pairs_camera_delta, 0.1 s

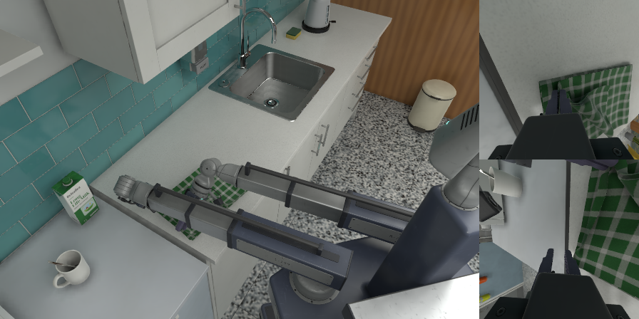R -201 234 1224, -44 87 21, 47 2 88, 21. L -298 164 1336, 27 32 91, 59 -80 11, 3. Camera 1123, 0 -67 -74

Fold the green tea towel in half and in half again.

R: position x=+8 y=-15 z=+4 rotation rx=+2.0 ry=-5.8 rz=+2.6 grip=+6 | L: position x=+0 y=+0 z=+0 grip=-2
